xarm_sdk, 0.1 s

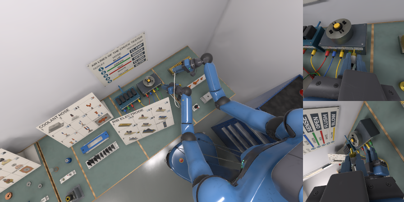R 695 -119 255, 45 69 -57, -34 -45 -82, 16. L 688 -24 109, 75 27 -60, 5 -93 -36, 16. Base. Camera 316 291 1157, 30 -14 -94, -56 -83 -5
right.set_servo_cartesian([694.6, -119.1, 255.0, -124.6, 1.7, -34.4])
right.set_gripper_position(147)
left.set_servo_cartesian([688.4, -23.6, 109.2, -149.1, -45.6, -20.2])
left.set_gripper_position(147)
base.move(0.0, 0.0, 0.0)

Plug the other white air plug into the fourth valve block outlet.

right.set_servo_cartesian([690.9, -126.2, 226.6, -124.9, 2.5, -34.7])
right.set_gripper_position(2)
left.set_servo_cartesian([689.7, -26.7, 74.8, -146.1, -44.2, -23.8])
left.set_gripper_position(2)
base.move(0.1, -0.2, 0.0)
